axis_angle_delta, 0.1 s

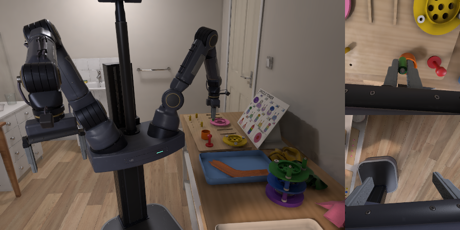R 410 -344 1099, 0 0 -100, 0 -100 0, 110. L -13 533 915, -1 0 -100, 91 -41 -1, 14. Base. Camera 1019 -336 1410, -82 46 -34, 50 87 -3

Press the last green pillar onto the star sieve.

right position: 0.0 0.0 0.0; rotation: 0.85 -0.53 0.04 0.1
left position: 5.7 -0.8 0.6; rotation: -0.38 -0.92 0.08 0.2; gripper: 0.0
base: 0.0 0.0 0.0
